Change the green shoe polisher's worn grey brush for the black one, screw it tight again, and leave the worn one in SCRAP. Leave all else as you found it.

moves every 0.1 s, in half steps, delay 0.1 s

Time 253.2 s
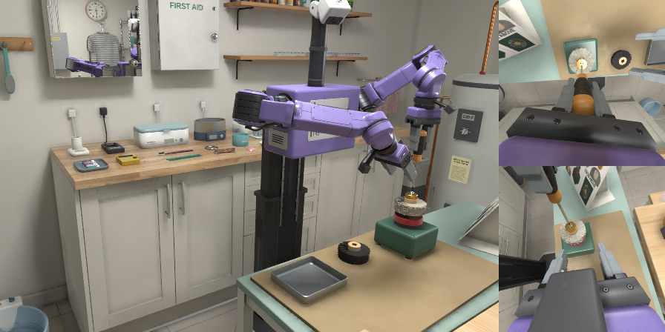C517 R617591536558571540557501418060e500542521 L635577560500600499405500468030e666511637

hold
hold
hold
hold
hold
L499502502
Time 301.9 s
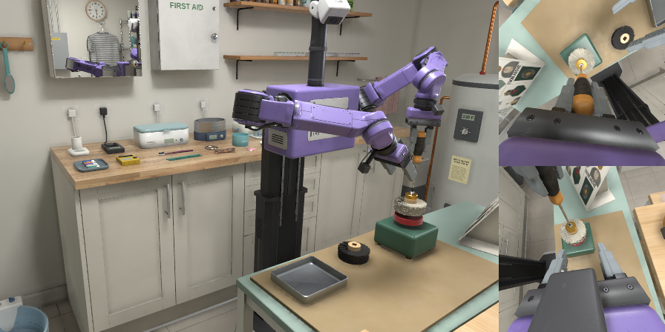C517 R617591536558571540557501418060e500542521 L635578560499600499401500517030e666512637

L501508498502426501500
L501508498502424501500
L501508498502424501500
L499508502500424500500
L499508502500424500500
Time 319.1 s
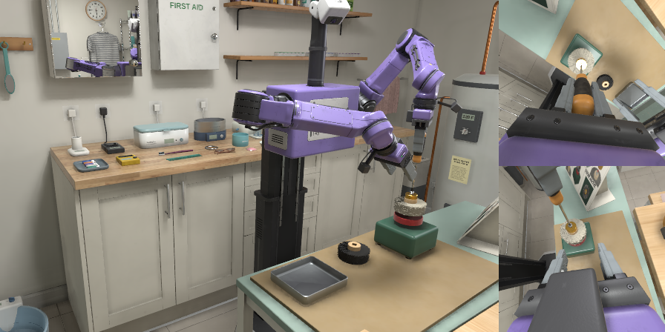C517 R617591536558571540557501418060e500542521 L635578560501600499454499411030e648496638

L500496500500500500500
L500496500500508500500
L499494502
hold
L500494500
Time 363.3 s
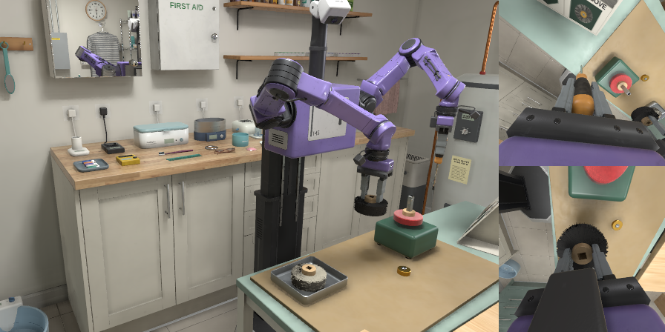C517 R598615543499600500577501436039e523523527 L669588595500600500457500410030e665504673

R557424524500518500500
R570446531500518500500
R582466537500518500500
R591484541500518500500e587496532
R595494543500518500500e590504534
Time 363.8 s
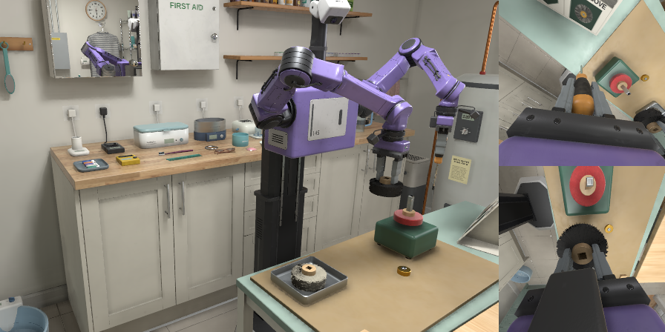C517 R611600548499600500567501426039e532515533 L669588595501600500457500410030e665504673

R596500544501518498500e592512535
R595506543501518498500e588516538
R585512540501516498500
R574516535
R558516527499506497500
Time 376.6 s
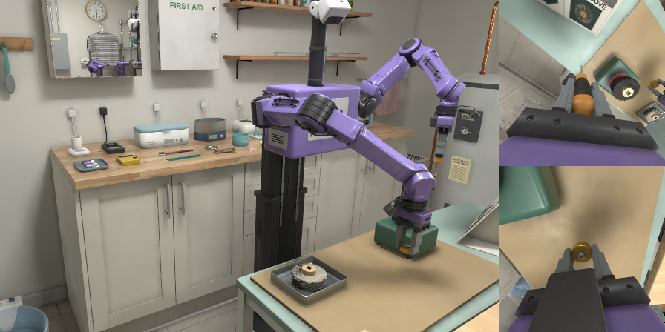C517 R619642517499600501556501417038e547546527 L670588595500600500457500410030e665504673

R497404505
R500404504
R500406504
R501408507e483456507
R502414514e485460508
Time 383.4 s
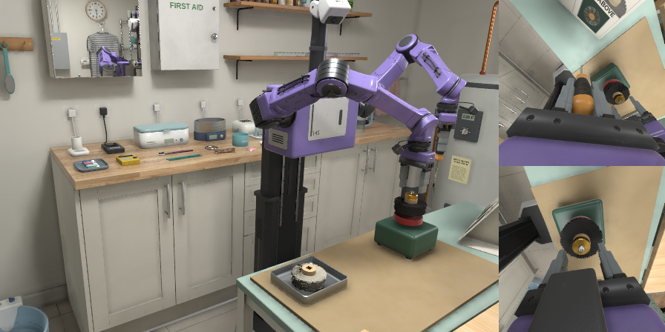C517 R635611559499600500557501418060e559522544 L669585595500600500479500402030e661500672

R491468491507500490500 L499476497500454500500
R487474487508500488500 L496476496501454498500e486488497
R484478483509500487500 L499476497500456500500e498498504
R484482483510500485500 L499478497500456500500e506506505
R484482483510500485500 L499478497500456500500e508508506
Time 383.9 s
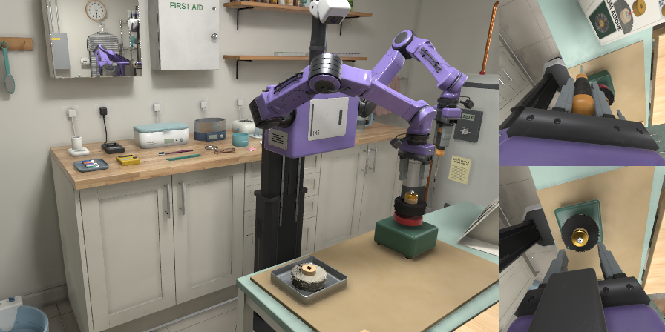C517 R634605557504600504557501418060e552519541 L669581595501600500507500400030e657497672

R486482484510500485500 L499480497500454500500e508508506
R485482481510500485500 L499480497500454500500e507506504
R485482481512500486500 L497480496500454500500e505504503
R483482480512500486500e449514468 L497478496500456500500e504504502
R483482480509500487500 L497478496500456500500e504504502
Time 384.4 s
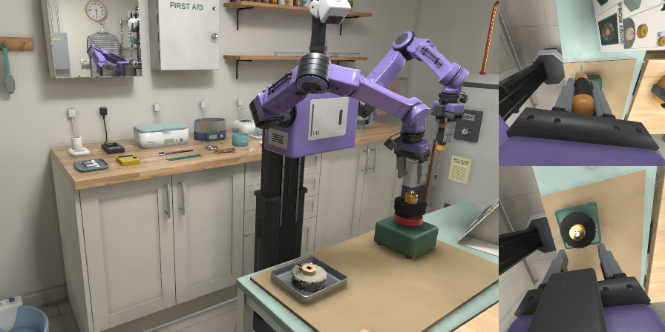C517 R631601553515598511557501418060e542519535 L669577594500600500540500408030e658498673

R483482480509500487500 L497478496500456500500e504504502
R485484481510500485500 L496480496500454500500e501502498
R484486483510500485500 L494480495500454500500e498498495
R484490483510500485500 L491484487502454501500e498498490
R485492481510500485500 L483486480500456500500e500498482
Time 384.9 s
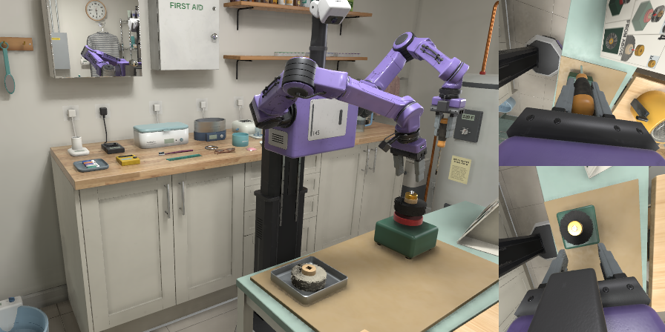C517 R628597550525595518557501418060e532522529 L668573593500600500566500425030e658498674

R485492481512500486500 L472490470500456500500e500496473
R485492481512500486500 L463492463500456500500e498494468
R483492480512500486500 L455494457500456500500e497494461
R483492480510500485500 L451496455500454500500e493494456
R483492480510500485500 L450496452500454500500e483488453
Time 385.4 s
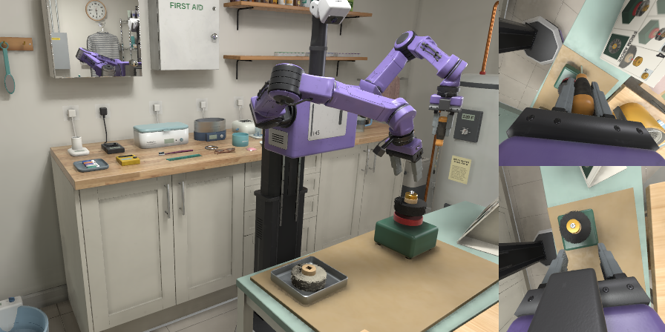C517 R625596546534591525557501418060e523526525 L663571587500600501586500448030e658497668

R485492481510500485500 L450498452500454500500
R485492481510500485500 L452498453499456502500
R483494480509500487500 L451498455497456501500
R483494480509500487500 L450498452500456500500
R485492481510500485500 L450496452500454500500
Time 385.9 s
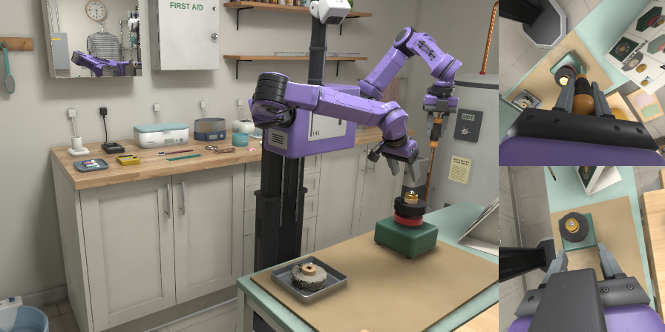C517 R622594542543585531557501418060e514531523 L653570578500600501597500477030e653494659

R487490482510500485500 L450496452500454500500
R485492481510500485500 L447498453498454499500
R485492481510500485500 L447504453498456499500
R484492483510500485500 L449510454498458499500
R485492486509500487500 L457518456499466502500
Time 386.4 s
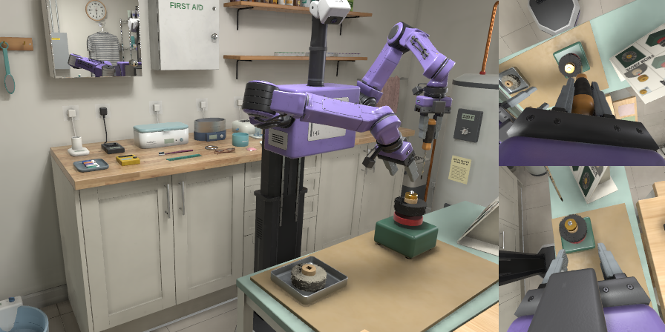C517 R619593538551578536557501418060e506536522 L643570568500600501600500508030e642490648

R487494487508500488500 L462524461499476502500
R490496488506500492500 L469526469
R495496493505500494500 L476522477
L485516486
hold
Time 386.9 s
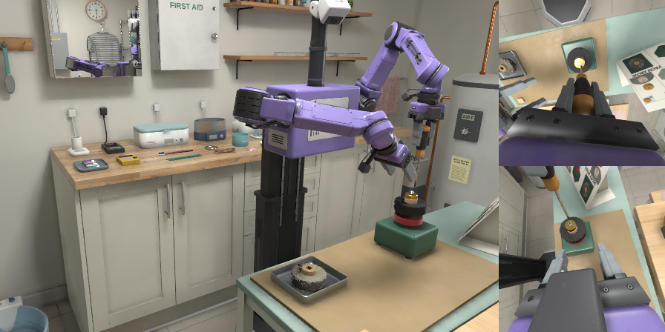C517 R616591536557572540557501418060e501540522 L636574560499600501597500524030e637490639

hold
hold
hold
L499502502
L497504501e505502498
L497506501e504502497
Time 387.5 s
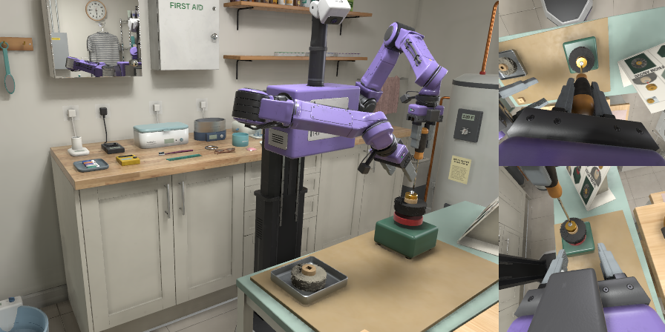C517 R616591536557571541557501418060e500541522 L635575559499600501597501525030e636491638

L497508501e504502497
Le502500496
hold
hold
L499500502
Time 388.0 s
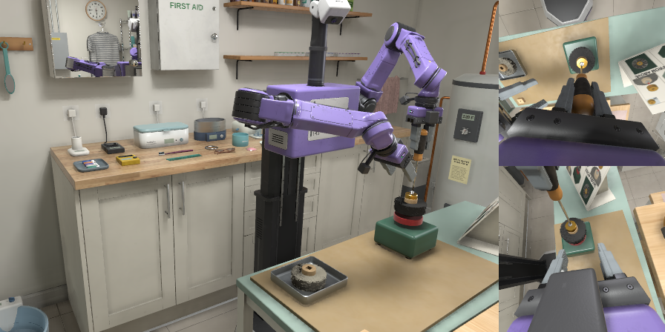C517 R616591536557571541557501418060e500541522 L635577559499600500597501525030e637491638

hold
hold
L500498504
L499496506
hold
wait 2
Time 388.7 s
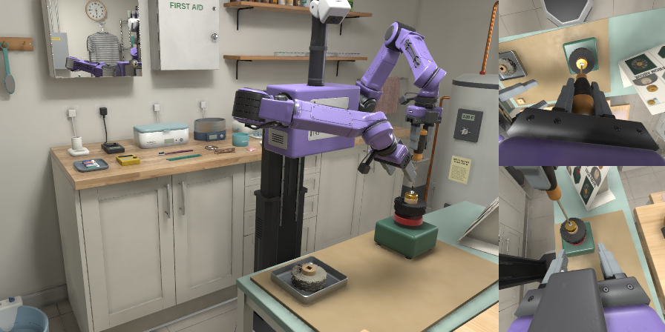C517 R616591536557571541557501418060e500541521 L634577560499600500597501525030e637491638

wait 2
L500500500
L499502502
L499504502
hold
L500504500
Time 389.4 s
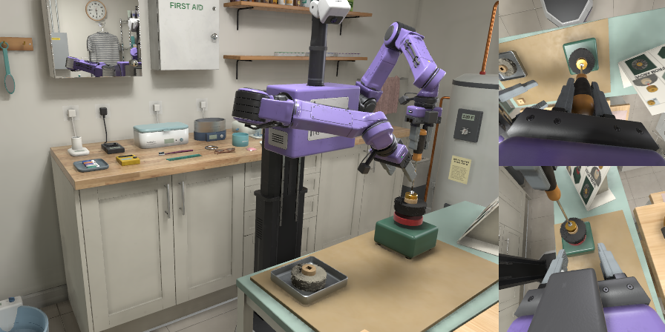C517 R616591536557571541557501418060e500541521 L634577560499600501597501525030e637491639

L500504500
L500504500
L500504500
L500504500
L500504500
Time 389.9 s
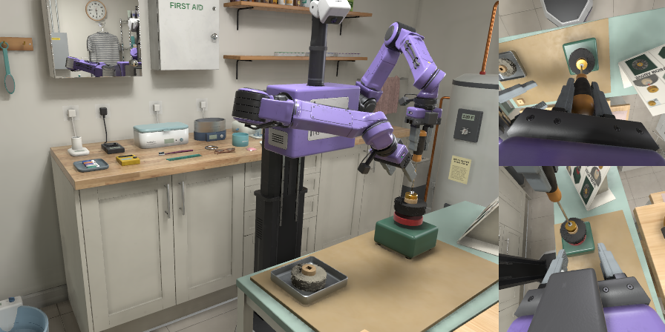C517 R616591536557571541557501418060e500541521 L634578560499600500597501525030e637491638

L500504500
hold
hold
hold
hold
L500500500500500500500
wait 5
L500498500
L498496499501500498500
L497494501
L499492497503500499500
L499494497
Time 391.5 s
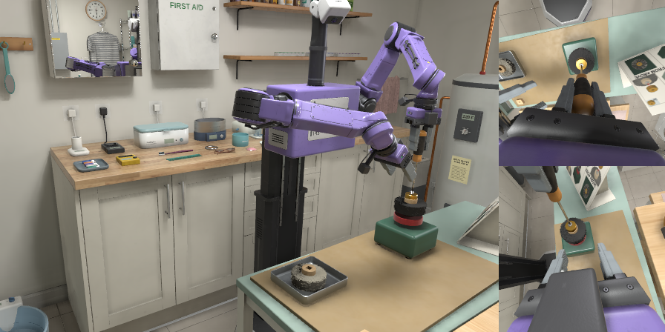C517 R616591536557571541557501418060e500541521 L634578560500600501597500525030e636491638

hold
hold
hold
hold
hold
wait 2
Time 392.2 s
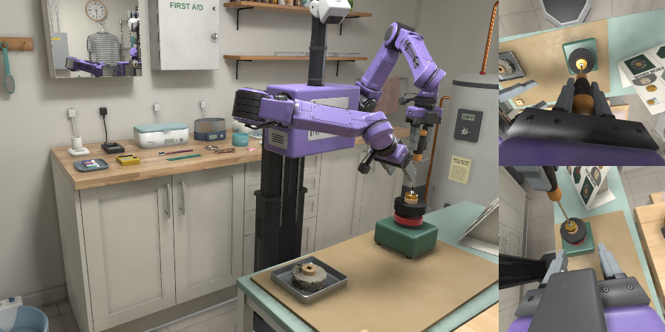C517 R616591536557571541557501418060e500541521 L634577560500600502597499525030e636491637

hold
hold
hold
hold
L500500500
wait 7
L500502500
L500504500
L500506500
L499506502
L501506503
L502506501
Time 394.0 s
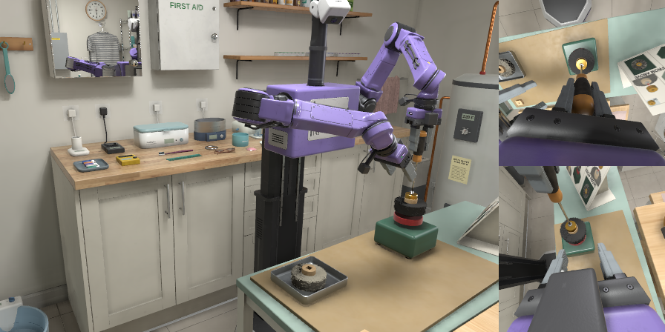C517 R616591536557571541557501418060e500541521 L634578560500600502597499525030e636491637

L502506501
L500500500
hold
hold
hold
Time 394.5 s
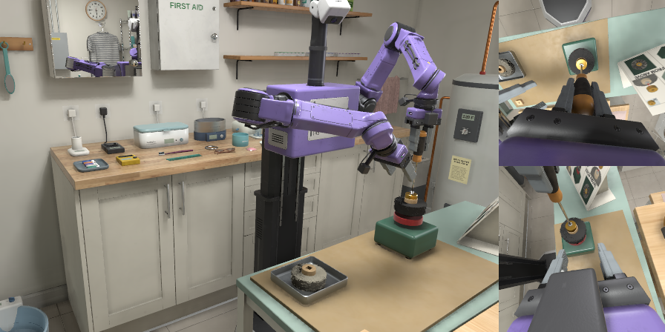C517 R616591536557571541557501418060e500541521 L634578560500600502597499525030e636491637

hold
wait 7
L500502500
hold
L500504500500504500500
L500504500500510500500
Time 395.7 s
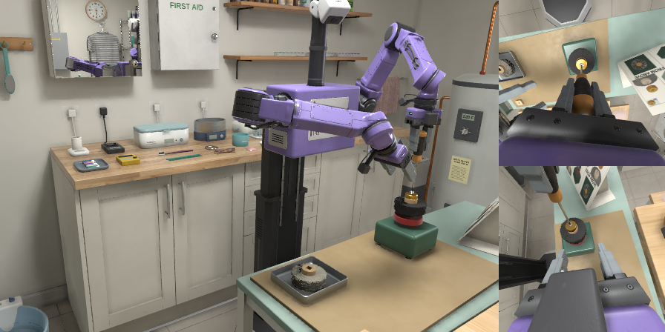C517 R616591536557571541557501418060e500541521 L634578560500600502597499525030e636491637

L500504500500516500500
L500502500500520500500
L500504500500522500500
L502504501499522502500
L502504501499522502500
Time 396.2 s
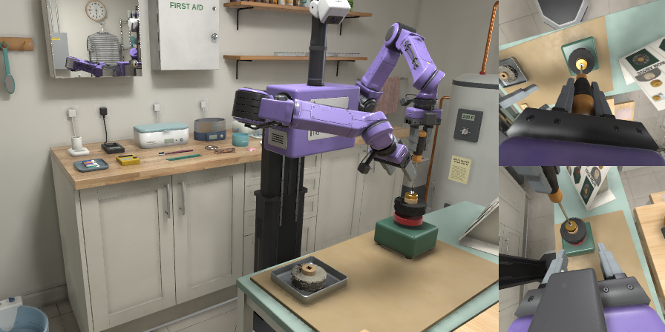C517 R616591536557571541557501418060e500541521 L634578560501600502599499515030e637491637

L502502501499522502500
L501502498502522501500
L501502498502522501500
L500504500500524500500
L500504500500524500500
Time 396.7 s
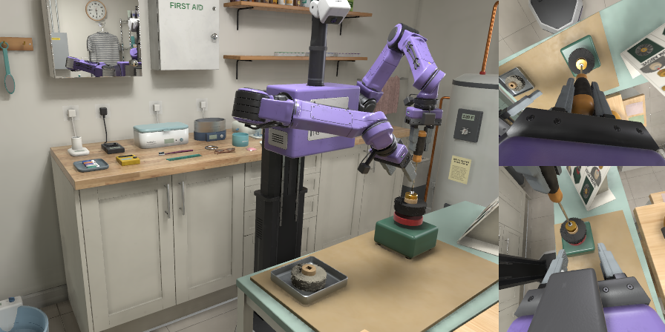C517 R616591536557571541557501418060e500541521 L634578560500600501600500502030e640492637

L500502500500522500500
R500500500 L500502500500522500500
L500504500500522500500
L500504500500524500500
L502502501499522502500
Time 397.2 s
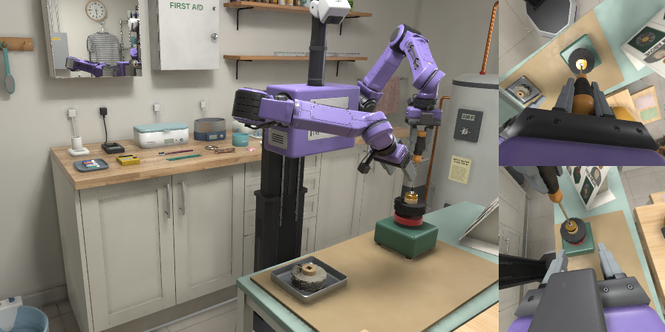C517 R616591536557571541557501418060e500541522 L634578560501600502599499485030e642493637

L502502501499522502500
L502504501499522502500
L500504500500522500500
L500502500500522500500
L500502500500522500500
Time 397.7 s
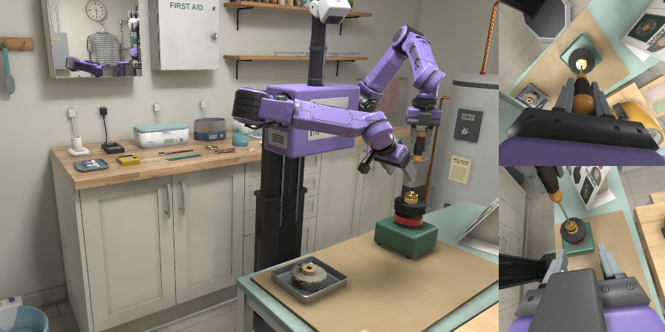C517 R616591536557571541557501418060e500541522 L634578560501600501595500470030e644494638

L500502500500524500500
L500502500500524500500
L500502500500522500500
L500504500500522500500
L501504498502522501500
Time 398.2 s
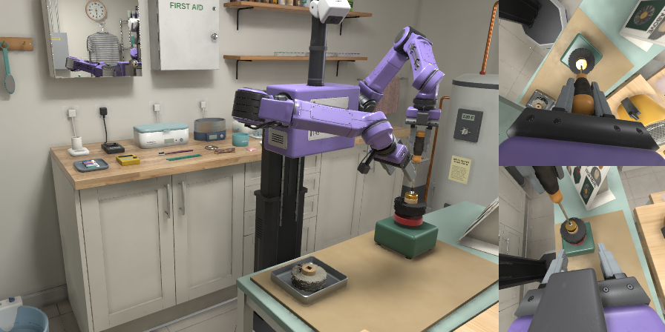C517 R616591536557571541557501418060e500541522 L634578560501600501590499455030e646495638

L501502498502522501500
L503502499501522503500
L502502501499522502500
L502504501499524502500
L500504500500524500500
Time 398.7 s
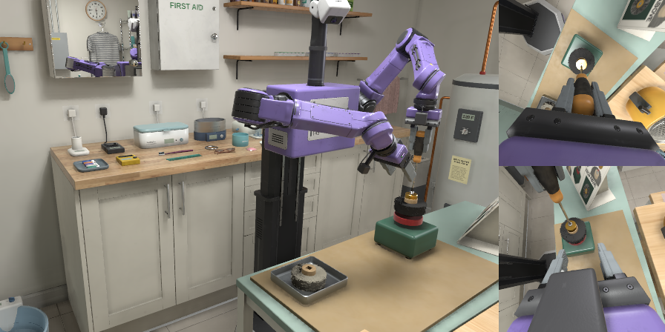C517 R616591536557571541557501418060e500541522 L634578560501600501583500444030e649496638

L500502500500522500500
L500502500500522500500
L500504500500522500500
L499504502500522500500
L499502502500522500500
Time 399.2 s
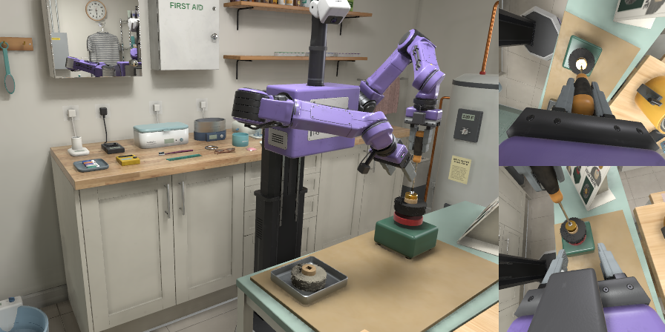C517 R616591536557571541557501418060e500541522 L634578560501600501572500431030e651497638

L499502502500522500500
L499502497502524501500
L499504497502522501500
L503504499501522503500
L501504503499522502500
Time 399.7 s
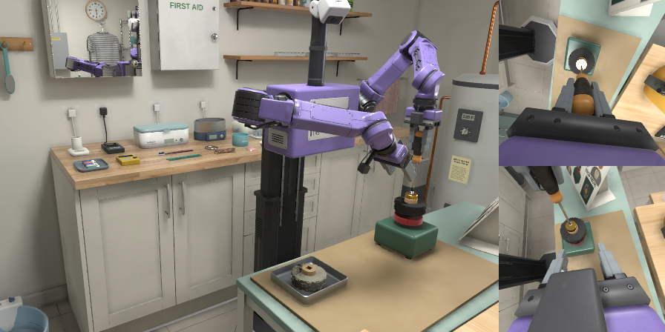C517 R616591536557571541557501418060e500541522 L634578560502600500562499421030e652499638

L502502501499522502500
L497502501500524500500
L500500500500494500500
hold
hold
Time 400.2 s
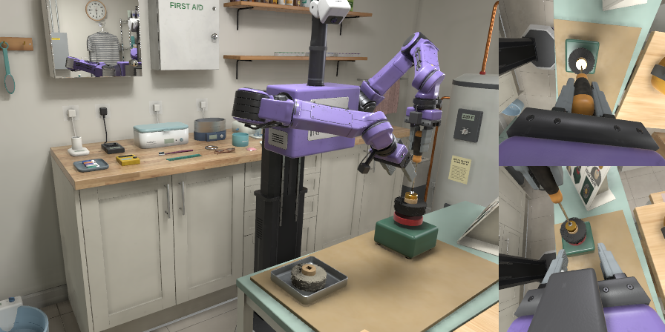C517 R616591536557571541557501418060e500541522 L634578560501600500550499413030e654500638

hold
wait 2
L502502501
hold
L500504500
hold
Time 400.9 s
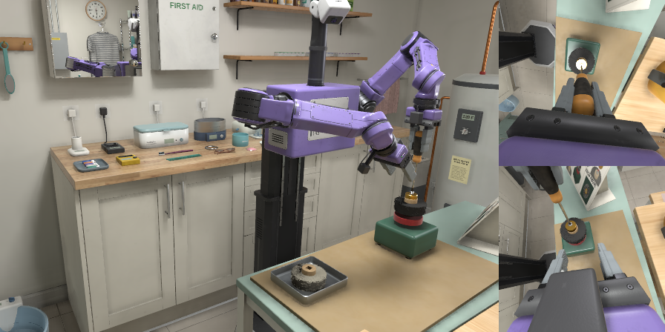C517 R616591536557571541557501418060e500541522 L635578560501600500556499417030e653499638

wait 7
L502506501
hold
hold
L500508500
L503508499502508501500
L502508496502522501500
L502508496502536501500
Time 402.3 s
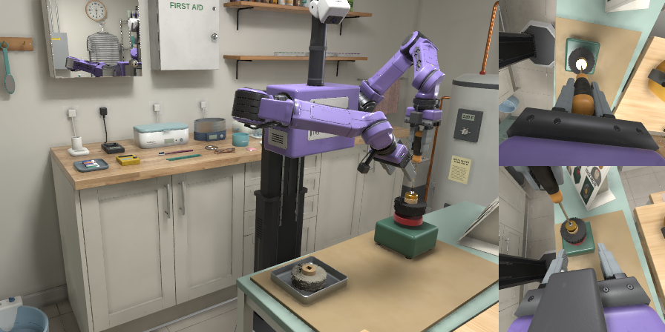C517 R616591536557571541557501418060e500541522 L635578560501600500554499416030e653499638

L500508500500546500500
L500508500500550500500
L500508500500552500500
L500506500500552500500
L500508500500552500500
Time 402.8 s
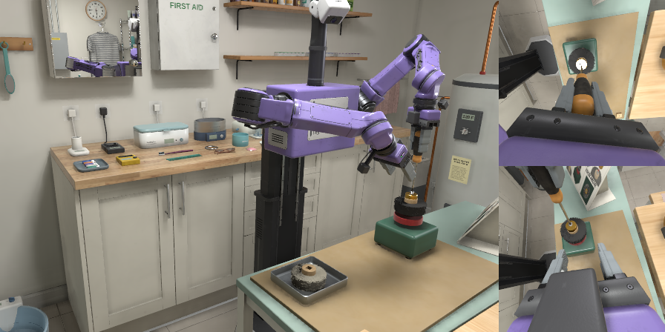C517 R616591536557571541557501418060e500541522 L635578560501600500529499404030e657502638

L500508500500552500500
L504508502499552502500
L504508502499552502500
L501508498502552501500
L501508498502552501500
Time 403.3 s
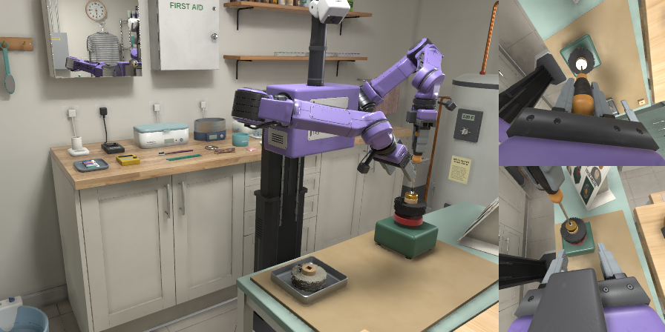C517 R616591536557571541557501418060e500541522 L635578561501600499491499400030e661505638

L501508498502552501500
L500506500500552500500
L500508500500552500500
L500508500500552500500
L500508500500552500500
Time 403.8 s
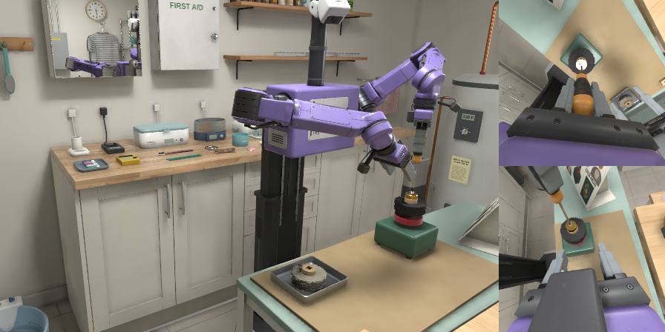C517 R616591536557571541557501418060e500541522 L635578560501600499461500408030e664508638

L501506498502552501500
L503508499501550503500
L503508499501550503500
L502508501499552502500
L500506500500552500500
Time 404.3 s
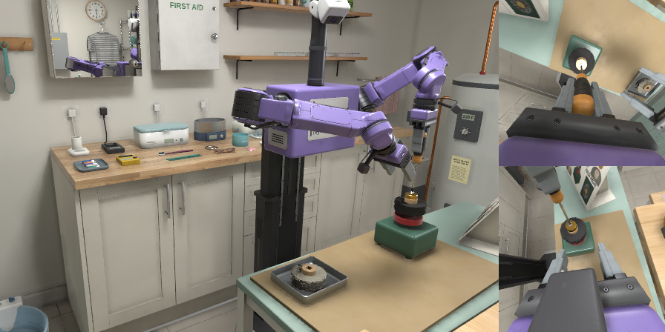C517 R616591536557571541557501418060e500541522 L635578560500600499429500429030e666512637

L500506500500552500500
L499508502500552500500
L499508502500552500500
L503508504499552502500
L501508498502552501500
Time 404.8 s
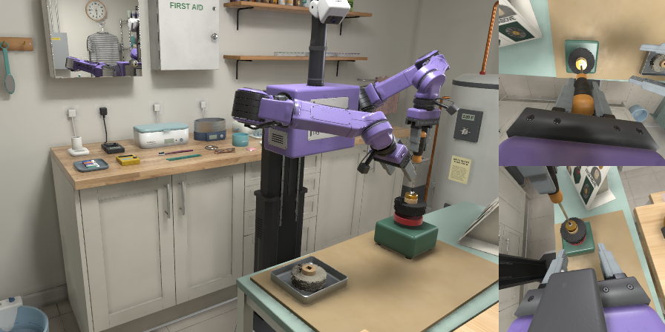C517 R616591536557571541557501418060e500541522 L635578560500600499411500455030e669515637

L501508498502552501500
L501508498502552501500
L501508498502552501500
L502508501499552502500
L502506501499550502500
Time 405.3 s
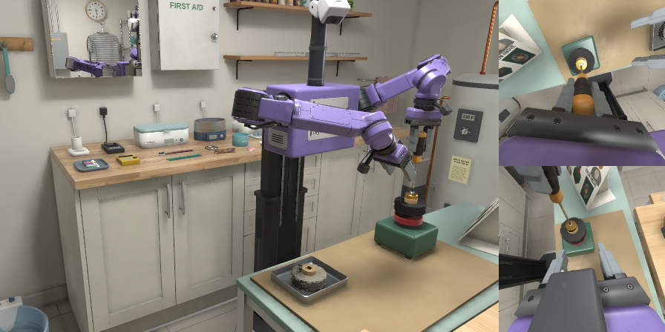C517 R616591536557571541557501418060e500541522 L635578560500600499400500492030e671518636

L502508501499550502500
L501508498502552501500
L501508498502552501500
L500508500500552500500
L500506500500552500500
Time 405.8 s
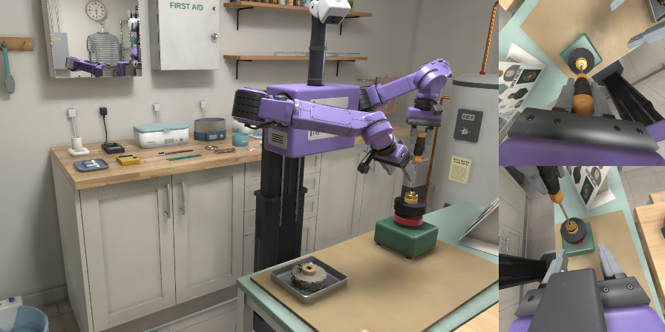C517 R616591536557571541557501418060e500541522 L635578560499600500403499526030e672522635

L500508500500552500500
L499508502500552500500
L501508498502552501500
L501508498502552501500
L501508498502552501500
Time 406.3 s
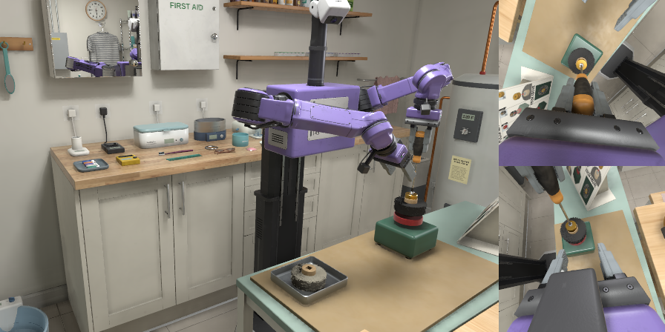C517 R616591536557571541557501418060e500541522 L635578560499600500418499557030e674525634

L501508503499552502500
L501508503499550502500
L501508503499546502500
L500508500502544501500
L501506498502542501500
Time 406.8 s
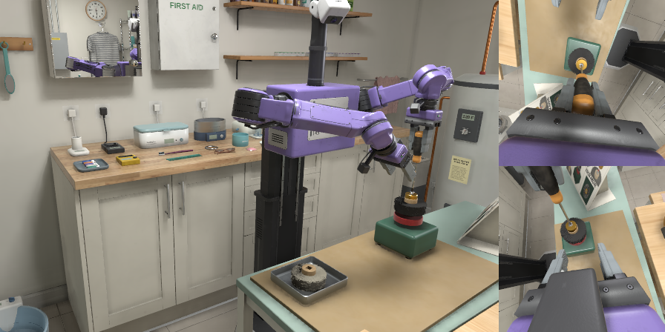C517 R616591536557571541557501418060e500541522 L635578560499600500442499581030e675528634

L501508498502542501500
L501502498502534501500
L500498500500518500500
L500496500500502500500
L500496500500492500500
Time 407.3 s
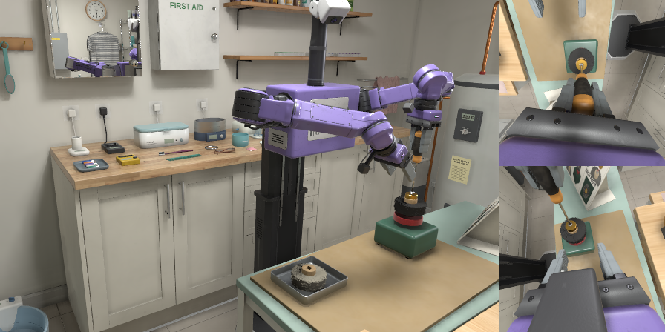C517 R616591535557571541557501418060e500541522 L635578559499600501460499592030e676533632

hold
L500494500500494500500
hold
L502494501
L502494501
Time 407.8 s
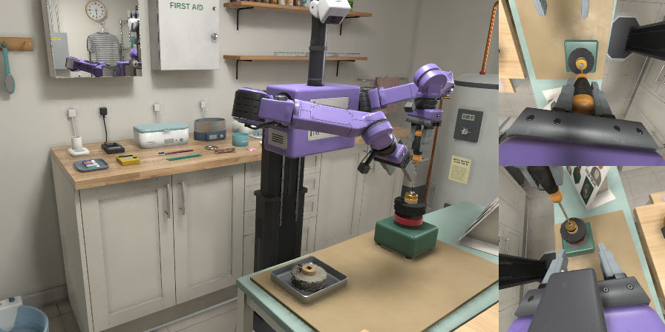C517 R616591536557571541557501418060e500541522 L635578559499600501457498590030e676533632

hold
hold
hold
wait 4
L498500504498500499500e504512500
L499500502498480499500e504512500
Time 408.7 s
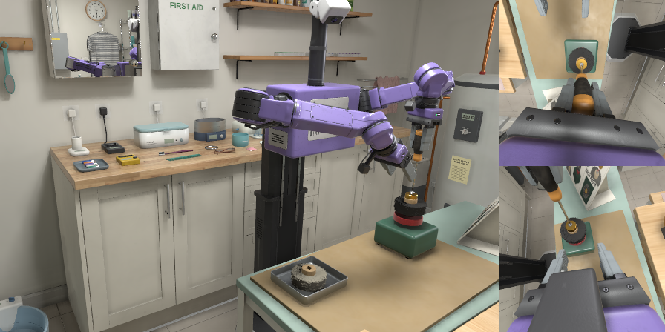C517 R616591536557571541557501418060e500541522 L635577559499600501457498590030e676532632

L501500503498444499500
L502498501500410500500
L500498500500388500500
L500498500500380500500
L500498500500376500500
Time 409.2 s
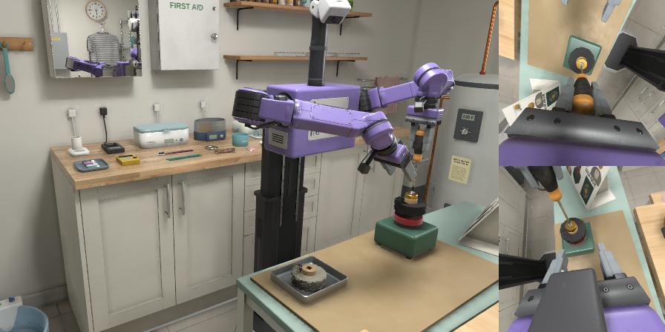C517 R616591536557571541557501418060e500541522 L635577560499600500426499567030e675530633

L500498500500376500500
L500500500500376500500
L499500502498376499500e479454512
L497500501499374497500
L498498499501374498500
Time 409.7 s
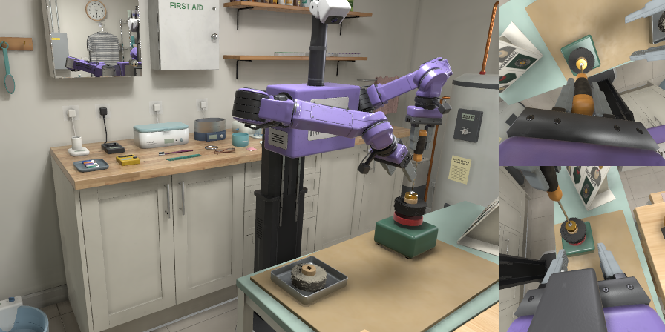C517 R616591536557571541557501418060e500541522 L635577560499600499401499489030e672520636

L502498501500374500500
L503498499500376500500e469456509
L502498501500376500500
L502498501500376500500
L500498500501376498500
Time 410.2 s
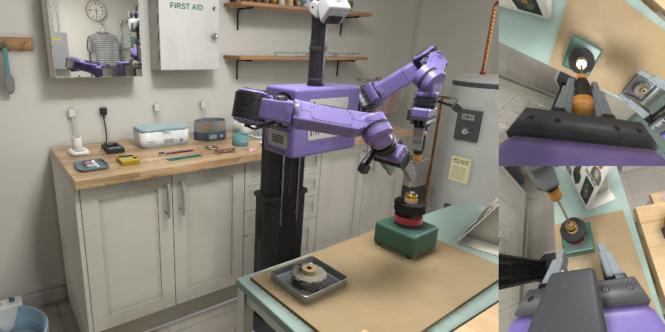C517 R616591536557571541557501418060e500541522 L635577560500600499443500418030e666511638

L500498500501376498500e455454504
L500498500501376498500
L501498503498376499500e462466503
L501498503498374499500
L502498501500374500500
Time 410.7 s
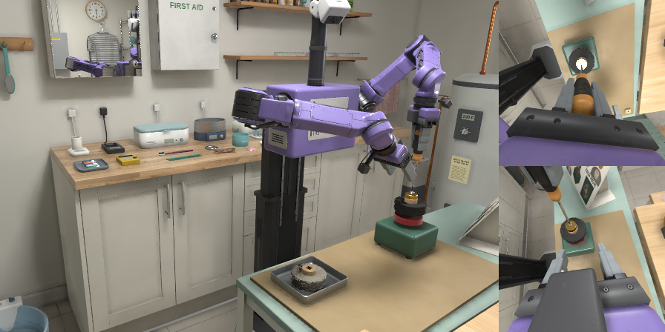C517 R616591535557571541557501418060e500541522 L635577560501600500525500403030e657502638

L500498500500376500500
L500498500500376500500e441466497
L499498497501376498500
L502500501500376500500
L503500499500374500500
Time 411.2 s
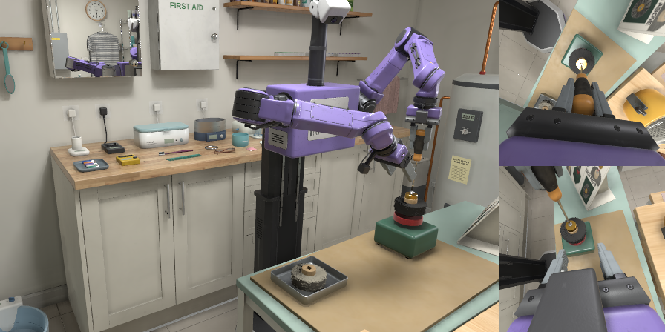C517 R616591536557571541557501418060e500541521 L634577560501600501589500455030e646495638

L501500503498374499500
L497500501499376497500e432480493
L502500501500396500500
L500500500500432500500
hold
